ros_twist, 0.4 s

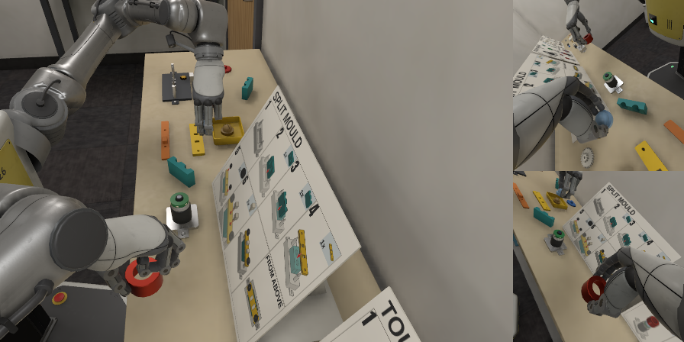R 430 -100 154, 0 -1 -100, 71 71 0, 45, tips 13 18 134, 26 79 136, 7 79 135, -12 47 60. L 440 320 138, 0 4 -100, -18 98 4, 28, tips 15 -27 134, 25 -72 135, 7 -71 135, -11 -47 60. Camera 602 -385 625, -4 75 -66, 100 8 4

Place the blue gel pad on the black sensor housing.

right_twist: {linear: {x: 0.000, y: 0.000, z: 0.000}, angular: {x: 0.00, y: 0.00, z: 0.00}}
right_gripper: {position: 0.029}
right_thumb: {thumb_x: 0.000, thumb_y: 0.000, thumb_z: 0.000}
right_index: {index_x: 0.000, index_y: 0.000, index_z: 0.000}
right_middle: {middle_x: 0.000, middle_y: 0.000, middle_z: 0.000}
right_ring: {ring_x: 0.000, ring_y: 0.000, ring_z: 0.000}
left_twist: {linear: {x: -0.023, y: -0.141, z: -0.004}, angular: {x: 0.06, y: 0.02, z: -0.18}}
left_gripper: {position: 0.013}
left_thumb: {thumb_x: 0.000, thumb_y: 0.000, thumb_z: 0.000}
left_index: {index_x: 0.000, index_y: 0.000, index_z: 0.000}
left_middle: {middle_x: 0.000, middle_y: 0.000, middle_z: 0.000}
left_ring: {ring_x: 0.000, ring_y: 0.000, ring_z: 0.000}
